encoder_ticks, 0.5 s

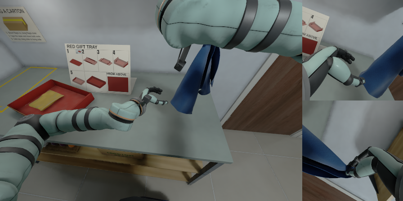R joints 116 41 -71 100 98 -144 76, 571 -102 1177, 39 -82 -43, 90 43 0, 0, tips 12 31 106, 18 41 105, 3 38 106. L joints 60 50 -55 131 30 -79 164, 514 21 978, 38 -83 -42, -91 -42 0, 53, tips 13 -7 104, 17 -72 105, 3 -72 106. Torso joints 194. Base. Head 8 36. Camera 178 13 1313, 67 11 -73, 14 -99 -3
3367,2518,1237,3190,3162,406,2916,0,12,31,106,18,41,105,3,38,106,2733,2617,1426,3535,2394,1150,3920,53,13,-7,104,17,-72,105,3,-72,106,194,0,0,2048,2138,2458

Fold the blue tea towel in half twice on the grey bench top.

3366,2518,1238,3190,3160,407,2915,0,15,53,97,16,28,99,4,32,102,2672,2607,1468,3467,2352,1372,3782,77,13,5,104,17,-84,105,3,-84,106,194,0,0,2048,2138,2458
